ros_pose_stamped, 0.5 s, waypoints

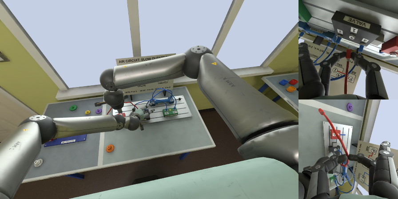R 565 92 287, 52 11 -85, 83 18 53, 0, tips 0 -11 130, 23 87 141, 0 7 132, -23 82 143. L 594 -26 120, 71 -20 -67, 0 96 -29, 7, tips 0 14 144, 23 -98 133, 0 -11 146, -23 -98 133. Base. Camera 131 -13 839, 61 -11 -79, -18 -98 0
right_pose: {position: {x: 0.5648, y: 0.0919, z: 0.2872}, orientation: {x: 0.605, y: 0.747, z: 0.212, w: 0.174}}
right_gripper: {position: 0.0002}
right_thumb: {thumb_x: 0.0000, thumb_y: -0.0113, thumb_z: 0.1296}
right_index: {index_x: 0.0230, index_y: 0.0868, index_z: 0.1414}
right_middle: {middle_x: 0.0000, middle_y: 0.0067, middle_z: 0.1316}
right_ring: {ring_x: -0.0230, ring_y: 0.0824, ring_z: 0.1432}
left_pose: {position: {x: 0.5935, y: -0.0263, z: 0.1205}, orientation: {x: -0.058, y: 0.913, z: -0.133, w: 0.381}}
left_gripper: {position: 0.0068}
left_thumb: {thumb_x: 0.0000, thumb_y: 0.0138, thumb_z: 0.1440}
left_index: {index_x: 0.0230, index_y: -0.0979, index_z: 0.1331}
left_middle: {middle_x: 0.0000, middle_y: -0.0107, middle_z: 0.1461}
left_ring: {ring_x: -0.0230, ring_y: -0.0978, ring_z: 0.1334}
base: {forward: 0.0000, left: 0.0000, turn_left: 0.000}

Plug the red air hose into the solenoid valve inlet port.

right_pose: {position: {x: 0.5648, y: 0.0919, z: 0.2873}, orientation: {x: 0.605, y: 0.747, z: 0.212, w: 0.174}}
right_gripper: {position: 0.0003}
right_thumb: {thumb_x: 0.0000, thumb_y: -0.0072, thumb_z: 0.1269}
right_index: {index_x: 0.0230, index_y: 0.0912, index_z: 0.1382}
right_middle: {middle_x: 0.0000, middle_y: -0.0001, middle_z: 0.1270}
right_ring: {ring_x: -0.0230, ring_y: 0.0823, ring_z: 0.1433}
left_pose: {position: {x: 0.5934, y: -0.0266, z: 0.1204}, orientation: {x: -0.058, y: 0.913, z: -0.133, w: 0.381}}
left_gripper: {position: 0.0000}
left_thumb: {thumb_x: 0.0000, thumb_y: -0.0126, thumb_z: 0.1290}
left_index: {index_x: 0.0230, index_y: -0.0890, index_z: 0.1398}
left_middle: {middle_x: 0.0000, middle_y: 0.0293, middle_z: 0.1182}
left_ring: {ring_x: -0.0230, ring_y: -0.0883, ring_z: 0.1399}
